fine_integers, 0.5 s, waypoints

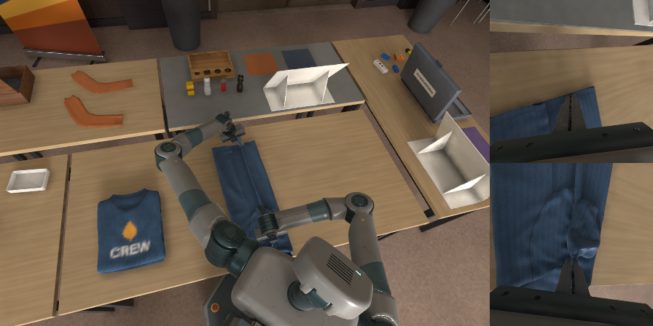R 294 121 44, 17 -17 -97, 69 -68 24, 4. L 662 530 31, 35 -23 -91, 62 -66 41, 3. Base. Camera -78 146 1253, 46 21 -86, 53 -85 7
29446,12089,4368,26848,11249,1318,368,66194,53021,3115,25531,10460,3434,257,0,0,0

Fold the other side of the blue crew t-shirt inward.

29454,12123,4215,26796,11228,1359,56,66193,53047,2985,25453,10417,3523,164,-2,-1,-1
